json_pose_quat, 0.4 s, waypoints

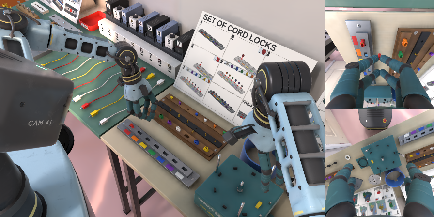R 471 56 249, 0 0 -100, 0 100 0, 112, tips 19 -66 131, 19 66 131, -19 66 131, -19 -66 131. L 352 421 70, 13 -31 -94, 93 37 1, 1, tips 18 7 130, 19 -9 131, -19 -5 130, -19 7 130. Base. Camera 158 -196 791, 26 63 -73, 92 -40 -2
{"right": {"position": [0.471, 0.056, 0.249], "rotation": [0.001, 0.000, -1.000, 0.001], "gripper": 0.112, "thumb": [0.019, -0.066, 0.131], "index": [0.019, 0.066, 0.131], "middle": [-0.019, 0.066, 0.131], "ring": [-0.019, -0.066, 0.131]}, "left": {"position": [0.352, 0.421, 0.070], "rotation": [0.142, 0.552, 0.817, -0.092], "gripper": 0.001, "thumb": [0.018, 0.007, 0.130], "index": [0.019, -0.009, 0.131], "middle": [-0.019, -0.005, 0.130], "ring": [-0.019, 0.007, 0.130]}, "base": [0.000, 0.000, 0.000]}

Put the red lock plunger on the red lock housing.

{"right": {"position": [0.472, 0.056, 0.248], "rotation": [0.000, -0.001, -1.000, 0.001]}, "left": {"position": [0.308, 0.421, 0.070], "rotation": [0.143, 0.551, 0.816, -0.095], "gripper": 0.000, "thumb": [0.018, 0.002, 0.128], "index": [0.019, 0.000, 0.127], "middle": [-0.019, 0.002, 0.127], "ring": [-0.019, -0.001, 0.127]}}
